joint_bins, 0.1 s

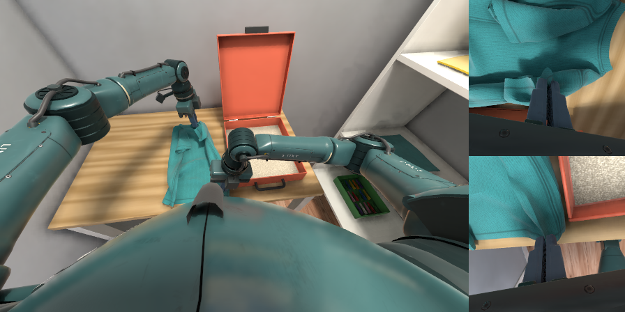R joints 56 27 -79 118 -118 85 86, 330 -6 66, 0 24 -97, 0 -97 -24, 2. L joints 85 6 -99 37 98 -78 -69, 619 88 97, -1 -7 -100, 98 -18 0, 4. Torso joints 413. Base. Camera 103 -10 532, 60 -8 -80, -13 -99 0

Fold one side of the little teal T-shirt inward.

130 125 130 128 130 131 130 11 130 126 130 122 129 124 120 0 128 128 128 128
